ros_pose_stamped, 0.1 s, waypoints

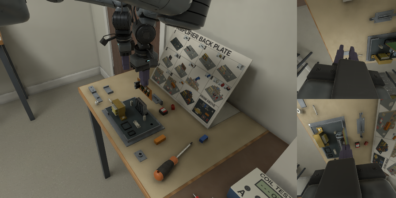R 423 24 141, 0 0 -100, 100 -1 0, 1. L 441 214 118, 0 -1 -100, -36 -93 1, 20. Base. Camera 47 -577 630, 43 65 -63, 84 -55 0
right_pose: {position: {x: 0.4225, y: 0.0239, z: 0.1406}, orientation: {x: -0.712, y: -0.703, z: 0.000, w: 0.000}}
right_gripper: {position: 0.0007}
left_pose: {position: {x: 0.4406, y: 0.2141, z: 0.1178}, orientation: {x: 0.983, y: -0.181, z: 0.001, w: 0.003}}
left_gripper: {position: 0.0204}
base: {forward: 0.0000, left: 0.0000, turn_left: 0.000}

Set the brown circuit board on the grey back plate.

right_pose: {position: {x: 0.3865, y: 0.0093, z: 0.1397}, orientation: {x: -0.711, y: -0.703, z: -0.001, w: 0.000}}
right_gripper: {position: 0.0027}
left_pose: {position: {x: 0.4406, y: 0.2142, z: 0.1178}, orientation: {x: 0.983, y: -0.181, z: 0.001, w: 0.003}}
